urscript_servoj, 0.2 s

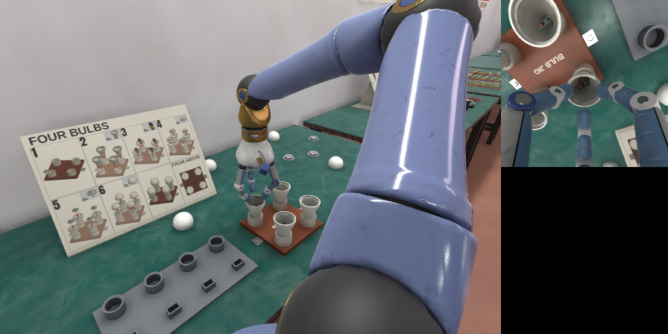R joints -104 -52 -115 99 -53 64 -26, 463 -256 108, 0 0 -100, 84 54 0, 32, tips 0 -24 147, 21 12 147, -20 12 146. Torso joints 506. Base. Camera 24 125 491, 68 -57 -47, -65 -76 -2
servoj([-1.8200, -0.9142, -2.0125, 1.7345, -0.9188, 1.1206, -0.4596])
rq_move(198)
set_thumb([0.000, -0.024, 0.147])
set_index([0.021, 0.012, 0.147])
set_middle([-0.020, 0.012, 0.146])
set_torso([0.506])
set_base([0.000, 0.000, 0.0000])

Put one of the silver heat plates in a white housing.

servoj([-1.8192, -0.9172, -2.0134, 1.7397, -0.9229, 1.1168, -0.4556])
set_thumb([0.000, -0.023, 0.147])
set_middle([-0.021, 0.012, 0.146])
set_torso([0.532])
